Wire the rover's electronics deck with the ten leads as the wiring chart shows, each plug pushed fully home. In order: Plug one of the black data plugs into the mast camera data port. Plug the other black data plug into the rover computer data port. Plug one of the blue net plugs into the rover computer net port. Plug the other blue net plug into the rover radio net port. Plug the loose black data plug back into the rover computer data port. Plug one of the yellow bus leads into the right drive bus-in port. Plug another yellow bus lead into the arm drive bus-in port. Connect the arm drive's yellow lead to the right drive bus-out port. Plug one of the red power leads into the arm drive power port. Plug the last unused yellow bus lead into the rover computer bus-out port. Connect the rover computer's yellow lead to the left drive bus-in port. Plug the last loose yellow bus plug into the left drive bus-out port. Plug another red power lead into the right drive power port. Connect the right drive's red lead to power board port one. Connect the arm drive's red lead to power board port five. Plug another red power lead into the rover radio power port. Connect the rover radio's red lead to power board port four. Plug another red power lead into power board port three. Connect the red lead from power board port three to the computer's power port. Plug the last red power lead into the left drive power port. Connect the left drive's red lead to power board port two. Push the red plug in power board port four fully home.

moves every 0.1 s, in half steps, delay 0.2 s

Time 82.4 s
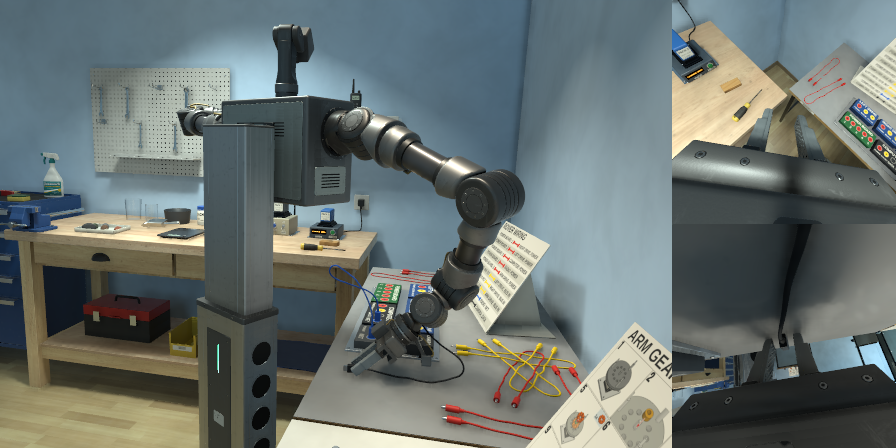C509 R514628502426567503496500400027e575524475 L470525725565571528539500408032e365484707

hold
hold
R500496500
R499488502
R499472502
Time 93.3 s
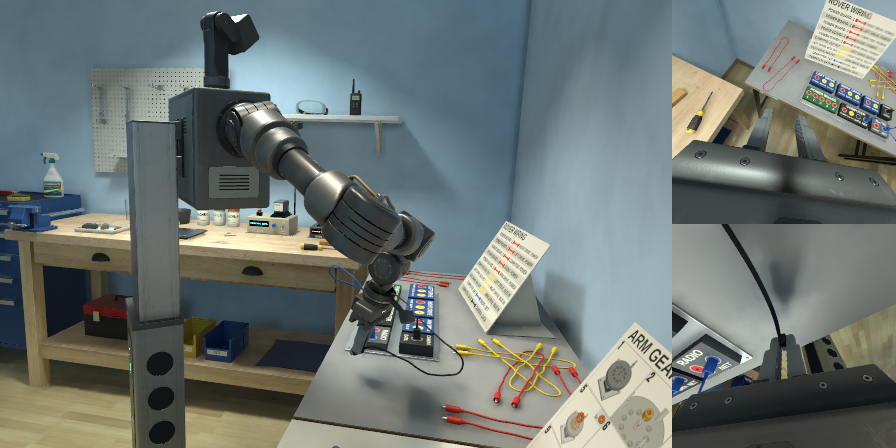C509 R516615499474595517446500416009e511533435 L477525689571571504505500400032e373484710

R502498501 L497500501
hold
hold
hold
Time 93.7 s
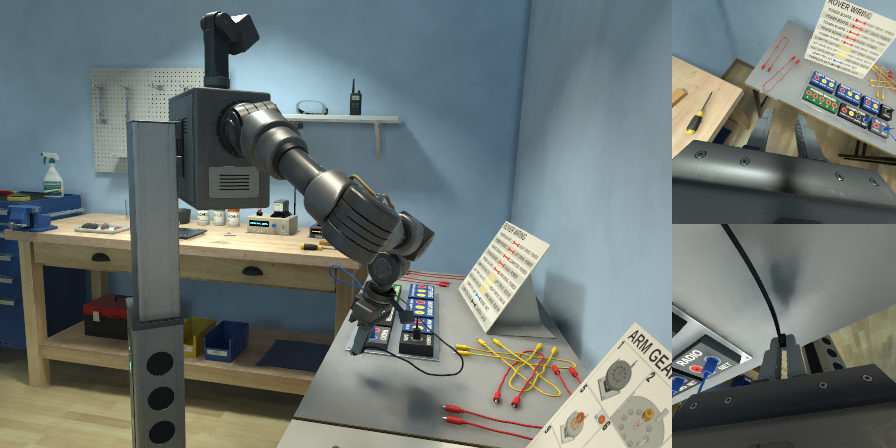C509 R516615499474595517446500416009e511533435 L477526689571571504505500400032e373484711

Re504492499
R498498499
R500492500500502500500e509484499
R500478506497508503500e516480502
R502458518496514505500e527472507
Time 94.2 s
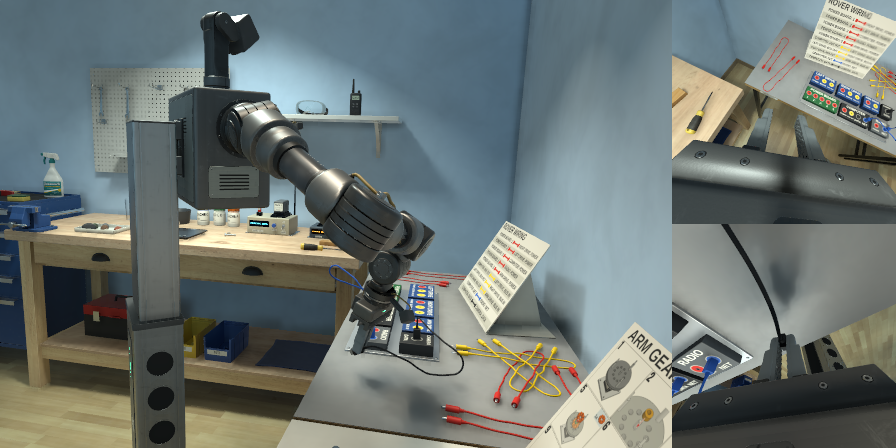C509 R516615499474595517446500416009e511532435 L477525689571571504505500400032e373484710

R504426531492526510500e540462514
R503398539489534513500e548450519
R503384541488540517500e553444525
R503384541486542516500e552438527
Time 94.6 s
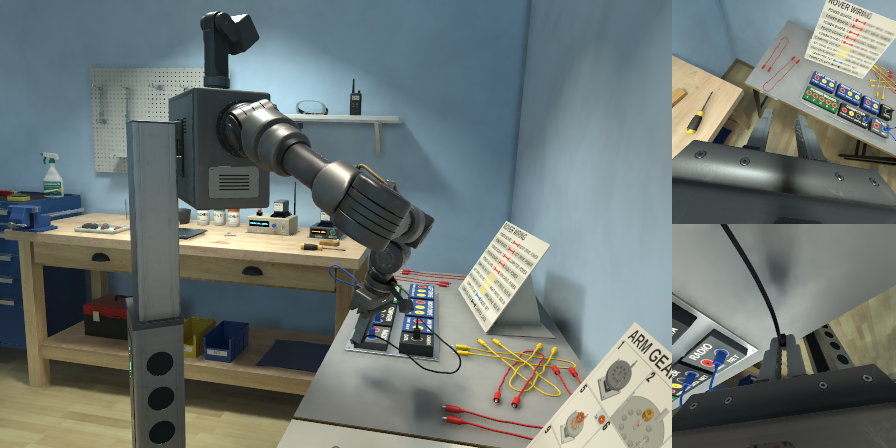C509 R516605503473595517436495423009e518524437 L477525689571571504505500400032e373484710

R503388541486542516500e551432529
R506390544484544516500e553424536
R508390545483544517500e550422539
R512382555480552521500e551418548
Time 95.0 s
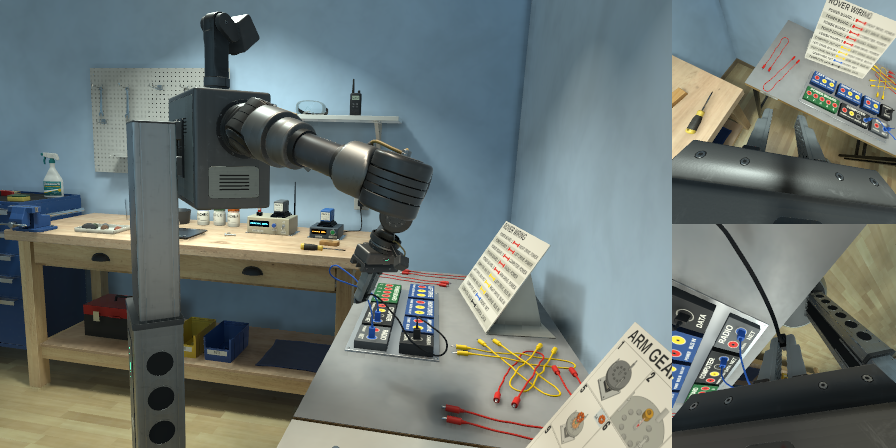C509 R517583511468593516419482444009e528511443 L477526689571571504505500400032e373484710

R516374569477560524500e554412559
R518374582469570527500e556408577
R516378593463580532500e549394585
R514404600458586534500e542398591
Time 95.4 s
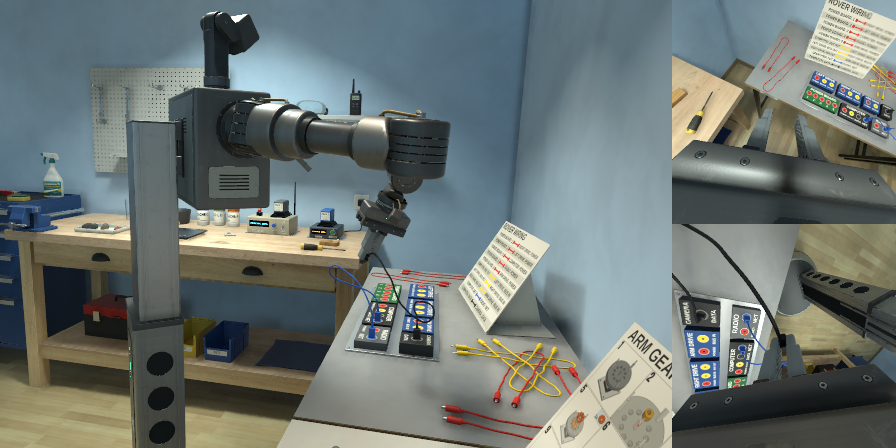C509 R519561522462591516408466479009e538495453 L477526689571571504505500400032e373484710

R512436606454590535500e534400597
R514488606450588533500e535438606
R517532603448588533500e536492610
R516576601447584530500e538542609
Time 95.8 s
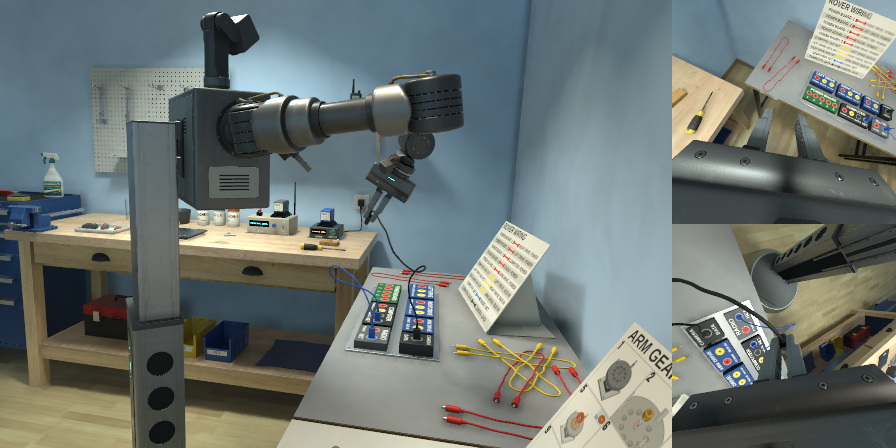C509 R522545539453587515420451533009e544480467 L477525690571571504505500400032e373484710

R513606598450578529500e535582606
R511618584455568525500
R509614571461558520500
R511614561462550517500e503630577
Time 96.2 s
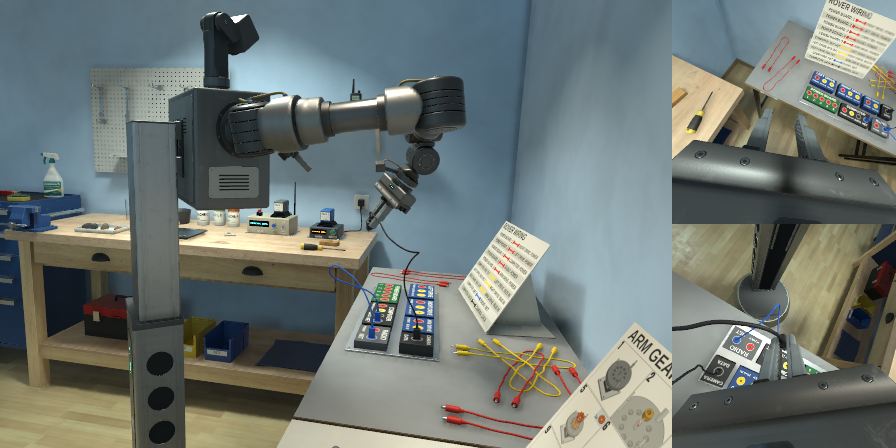C509 R524556558443581514462460583009e550484488 L477526690571571504505500400032e373484710

R511622559462548517500e488670583
R507634553464546519500e473672584
R503644541469538517500e468626580
R499642527477528511500e475576572
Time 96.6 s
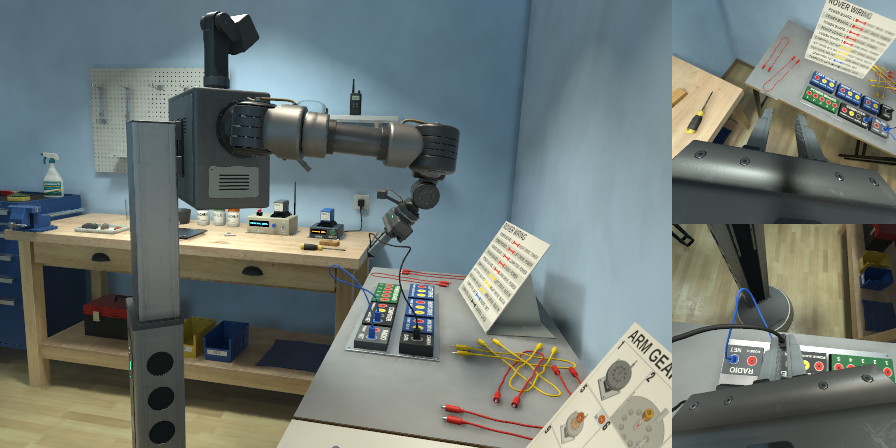C509 R527577571438577514499481598009e552507504 L477525689571571504505500400032e373484710

R499632515485516505500e473552560
R504612506e473544554
R511582500e478532545
R523552495
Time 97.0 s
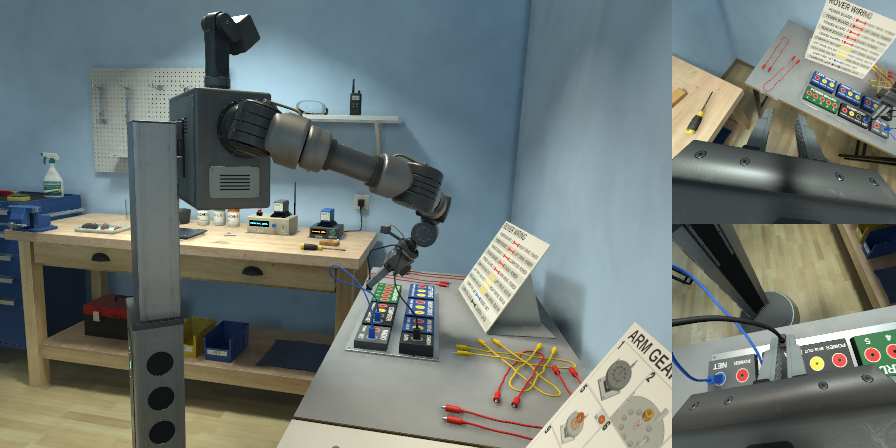C509 R527603577434574514520499598009e546525519 L478526690571571504505500400032e373484710

R537526492
R543510492
R534500495
R520498498
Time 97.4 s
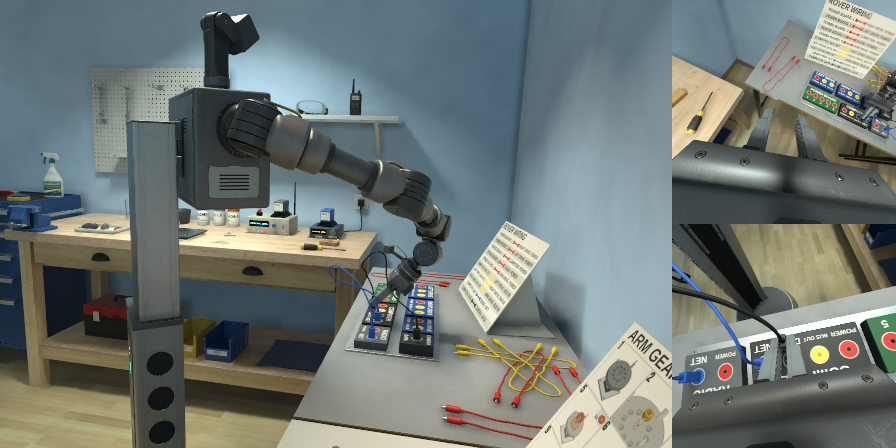C509 R531615577434574514520500598009e543529528 L477526689571571504505500400032e373484710

hold
hold
hold
hold
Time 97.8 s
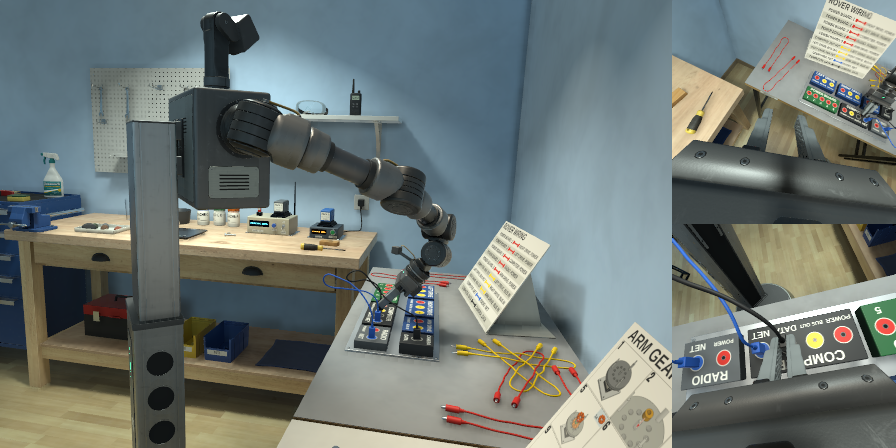C509 R536615576434574514520500598009e541528533 L477526690571571504505500400032e373484710

hold
hold
hold
hold
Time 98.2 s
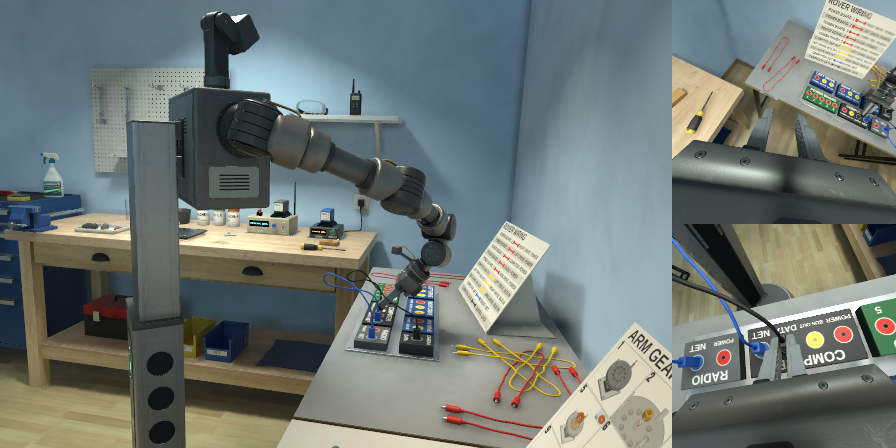C509 R536615576434574514520500598009e541528533 L477526689571571504505500400032e373484710

R498500499500502500500
R497502503498502499500
R494506504
R494510504
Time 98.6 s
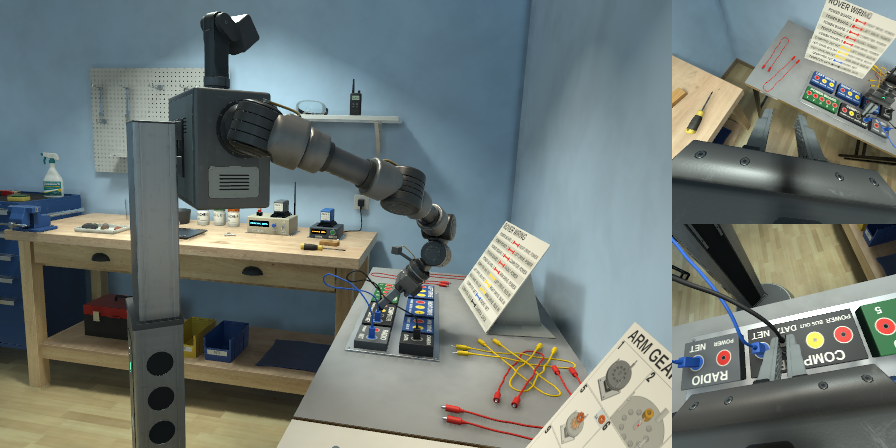C509 R536615576434574514521500598009e542528533 L477526690571571504505500400032e373484710

R497512501
R499512502
R500512500
R500514500
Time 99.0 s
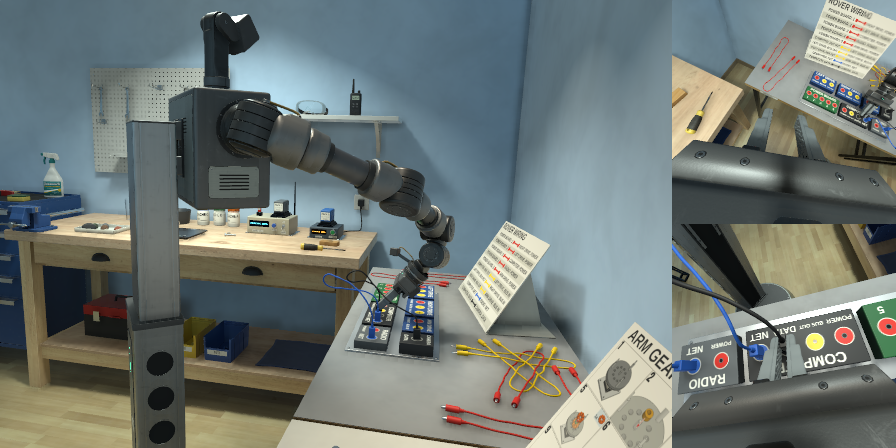C509 R535616577434574514521500598009e541529534 L477526690571571504505500400032e373484710

R498516499501500498500
R496518501
R496520501
R495522502
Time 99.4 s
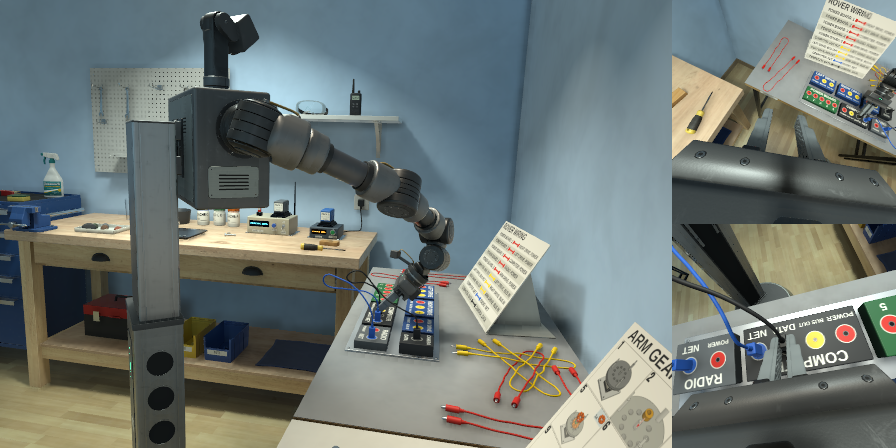C509 R535618577435574514521500598009e540530536 L477525689571571504505500400032e373484710

R495522502e492510510
R495524502
R500500500500500500500
hold
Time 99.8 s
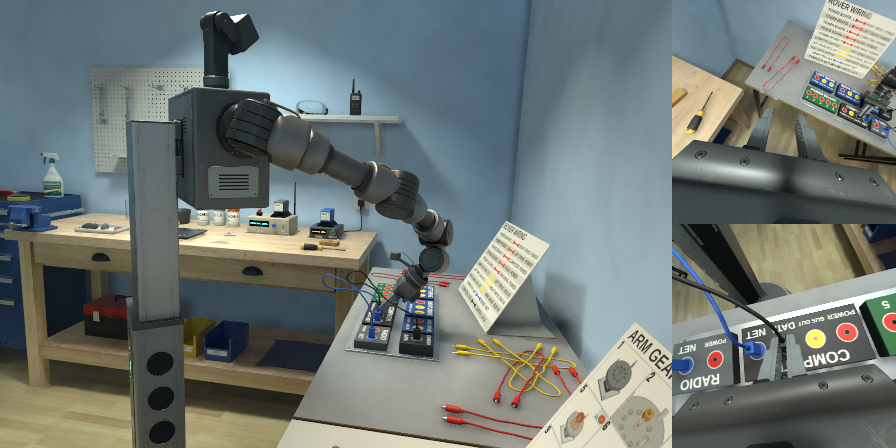C509 R535619577434574514521500598009e539531537 L477525689571571504505500400032e373484710

hold
hold
hold
hold
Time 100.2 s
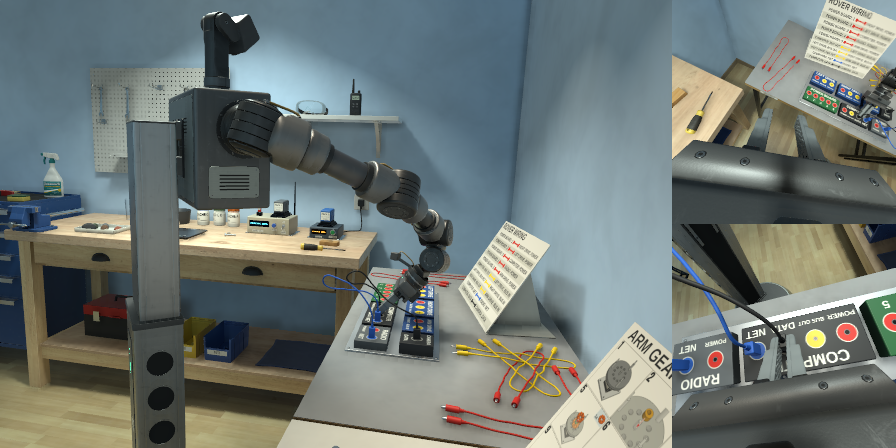C509 R535619577434574514521500598009e539530536 L478526690571571503505500400032e373484710

hold
R499504502
R499508502
R499512502
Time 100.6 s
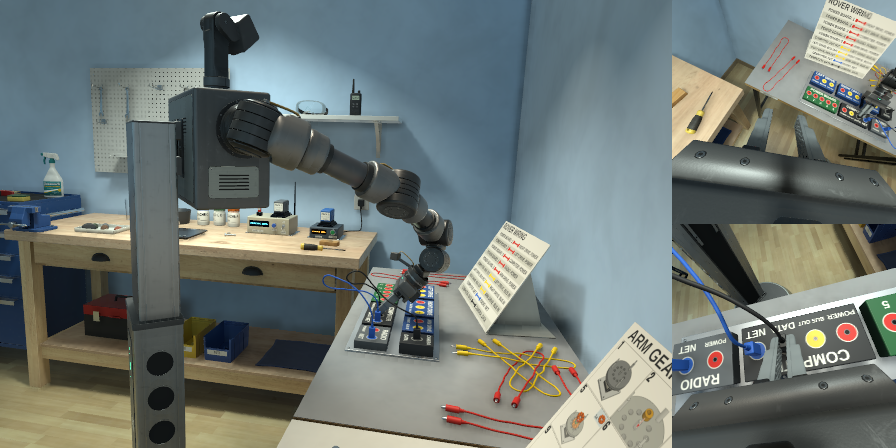C509 R535619577434574514521500598009e539530536 L477525690571571504505500400032e373484710

R499514502
R499518502
R499520502
R502502501500500500500
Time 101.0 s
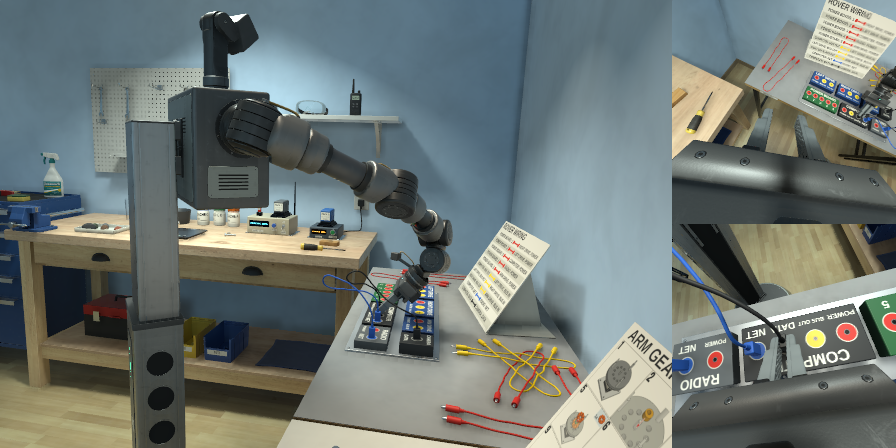C509 R535619577434574515522500598009e539531538 L477525689571571504505500400032e373484710

hold
hold
R500502500501500498500
hold
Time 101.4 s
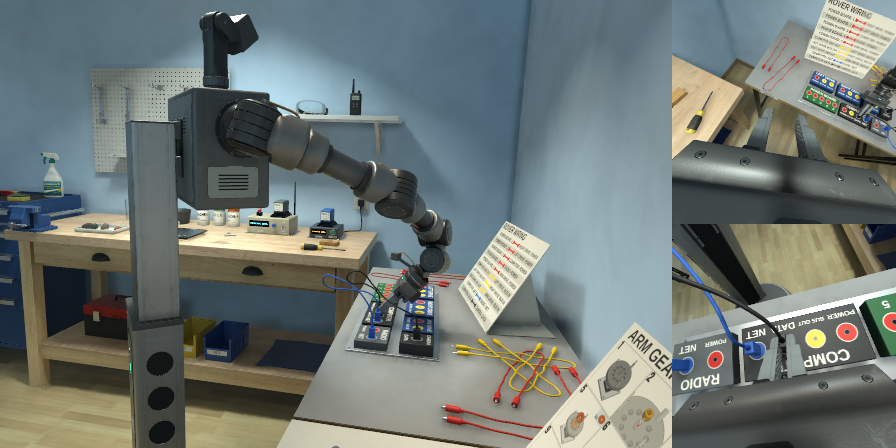C509 R535619577434573514522501598009e539531538 L477526689571571504505500400032e373484710

hold
R499502502500500500523
hold
hold
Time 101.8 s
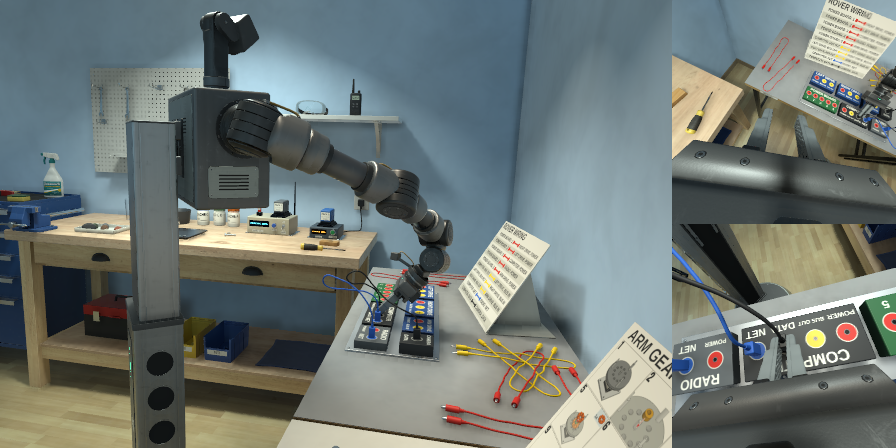C509 R535619577434574514522500598009e539531537 L477525689571571504505500400032e373484710

hold
R503498499
R510490497
R520480496
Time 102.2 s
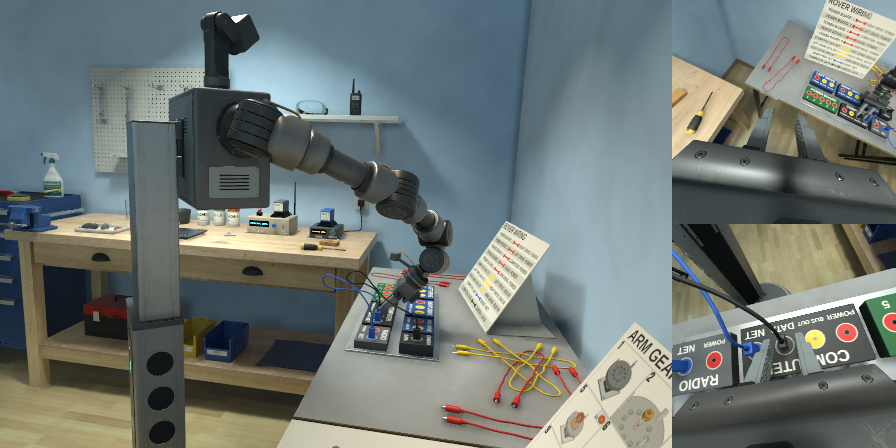C509 R535620577434574514522500598032e539531537 L477526690571571504505500400032e373484710

R536458494
R550440490
R557430488
R551434488
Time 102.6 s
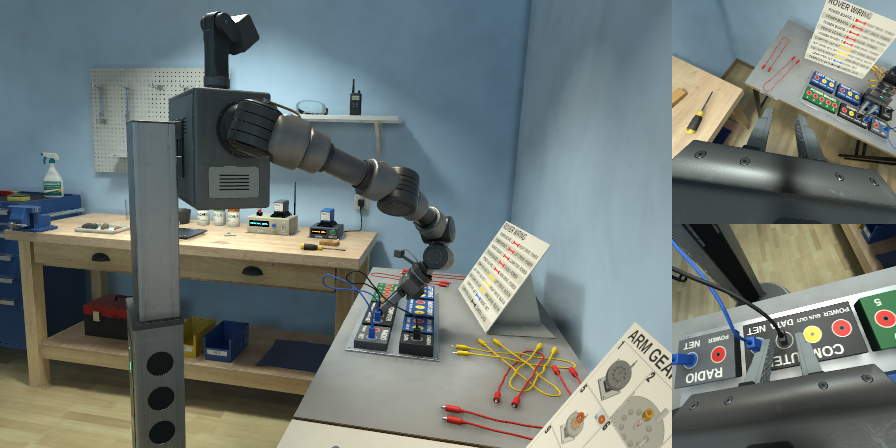C509 R539616577434574514522500598032e539528538 L477525689571571504505500400032e373484710

R530432492e524440481
R513426494
R501434496
R499450497
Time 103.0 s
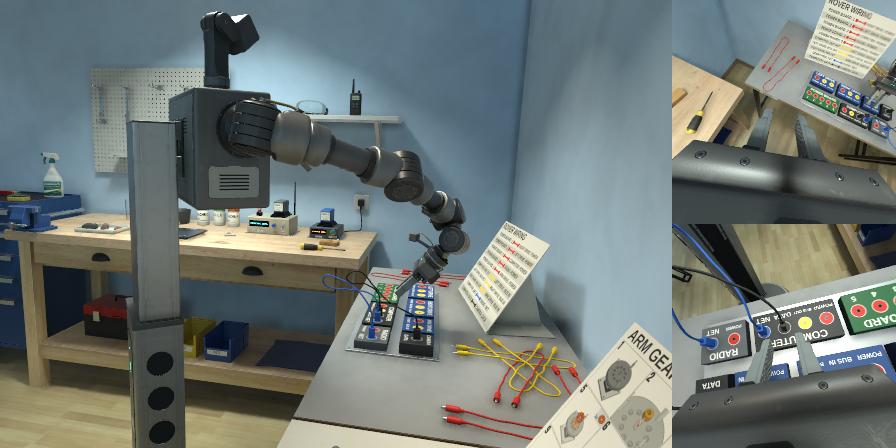C509 R548603575434574514522500598032e542518539 L477526690571571504505500400032e373484710

R499472497e511476481
R500488500
hold
hold
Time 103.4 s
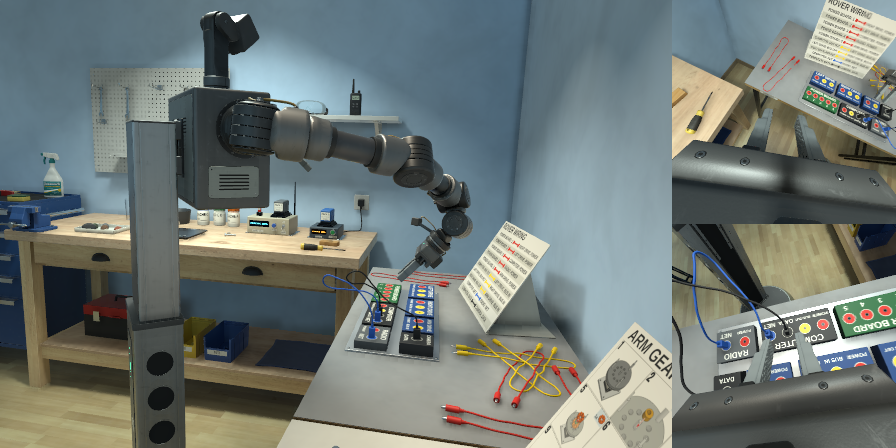C509 R549593574434574514522500598032e547509533 L477526689571571504505500400032e373484710

hold
B503500502
B513500507
B528500514
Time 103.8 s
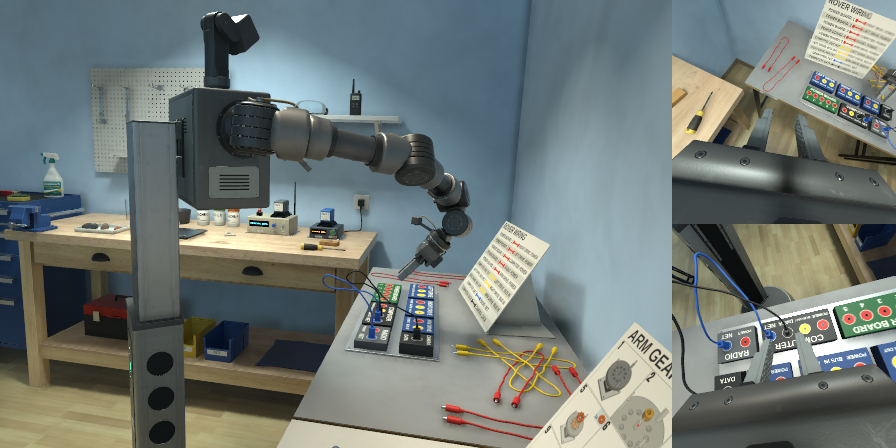C509 R549593574434574514522500598032e547509533 L477526690571571504505500400032e373484710

R507504505500500500500 B542501521
R510506508 B552501527
L509506510 B558502530
B562502531
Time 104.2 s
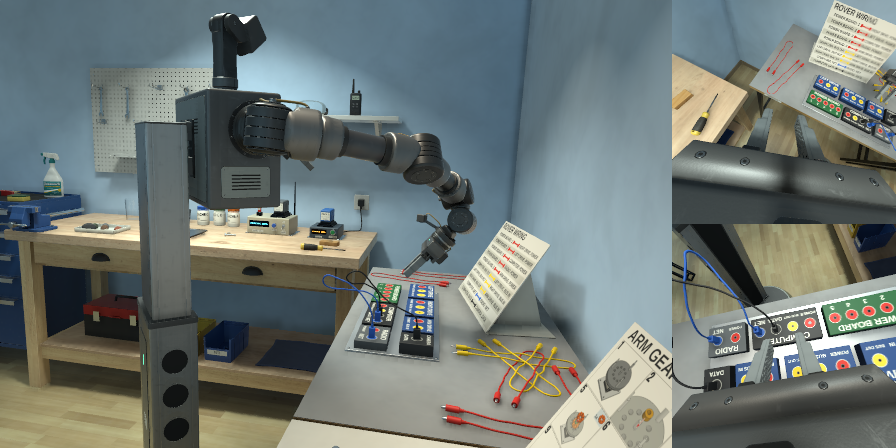C509 R556592583434574512518500598032e557509543 L480525696571570506509501400032e376484714

B560502530
B555501527
R498500499 L499500497 B545501523
B534501518
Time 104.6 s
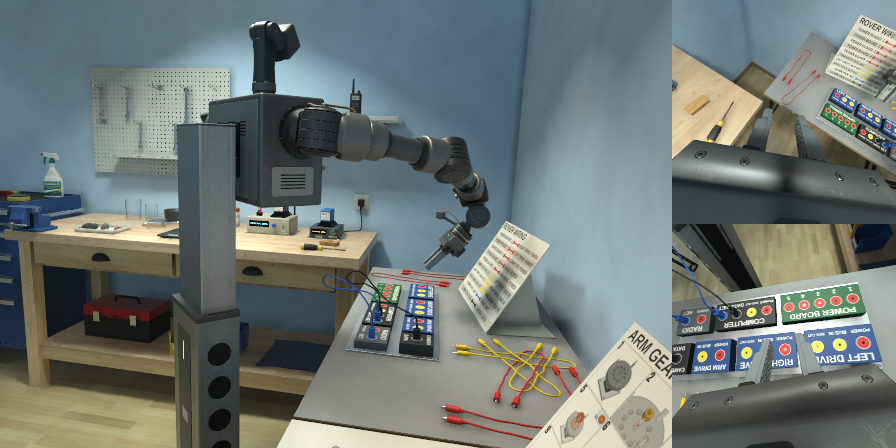C509 R575593610433574506509500600032e579509568 L490526715570571512517500402032e383484722

R498498495 L498498495 B519500510
hold
R494494492
hold
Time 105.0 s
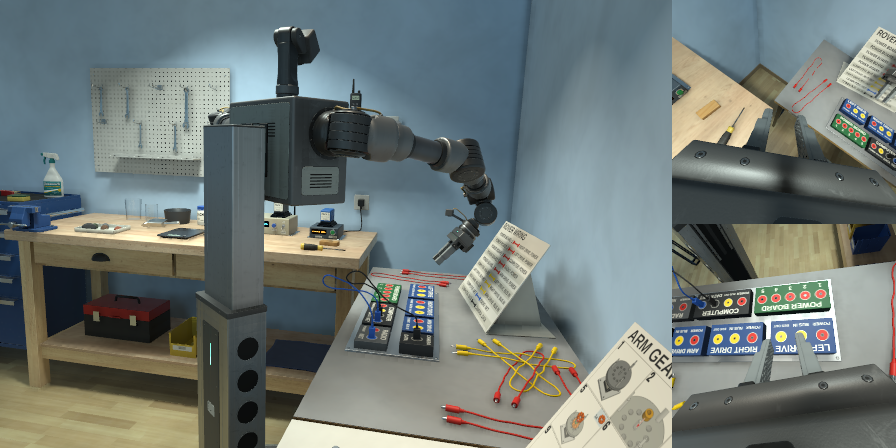C509 R586593626432574502504500600032e591509584 L495526727569571516523500403032e387484728

hold
hold
hold
L500500500
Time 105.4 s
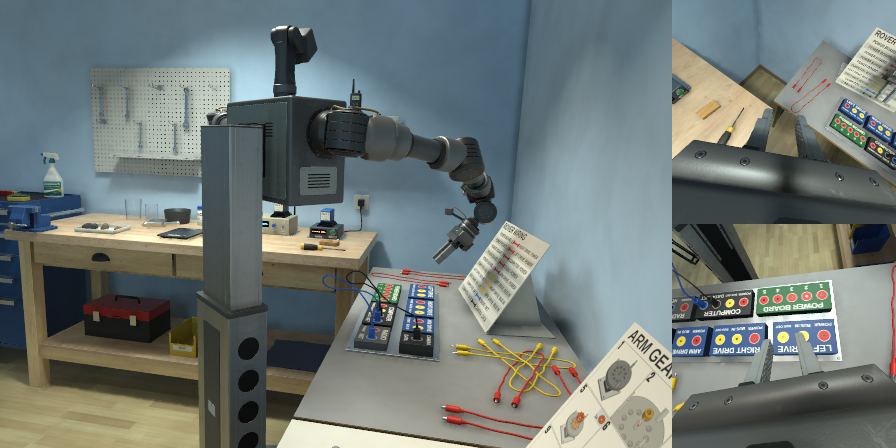C509 R585592624433574503504500600032e591509584 L494525725569571516522500403032e388484728

hold
hold
hold
hold
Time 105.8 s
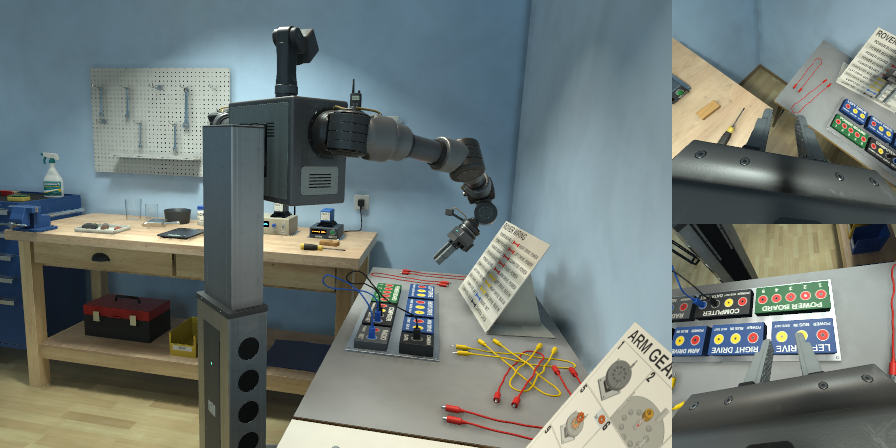C509 R585593625433574503504500600032e591509584 L494526726569571516522500403032e388484728

R502496501503498499496
R503488499508494496500
R507472492520482492500
R512460485535470485506
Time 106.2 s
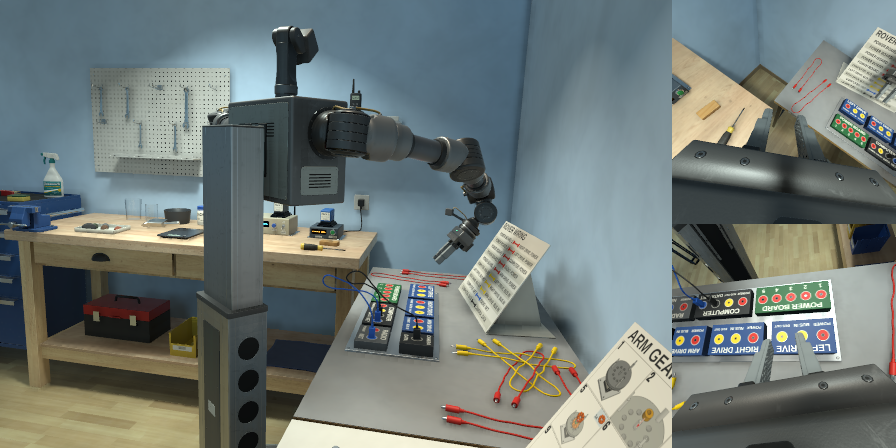C509 R585593625433574503504500600032e591509583 L495526726569571516523500403032e388484728

R521460471551454475500
R530468457562442469500
R539476442568430464500
R547482434566426462500e523454374
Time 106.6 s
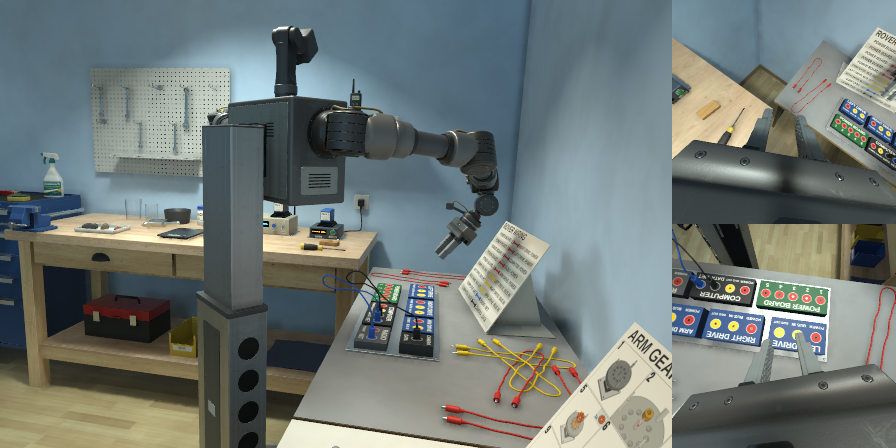C509 R587587623439579507484480597032e597503570 L494526726569571516522500403032e388484728

R551486427561424458500
R552486425558424455500
R554488419553422451500
R553490415550420448500
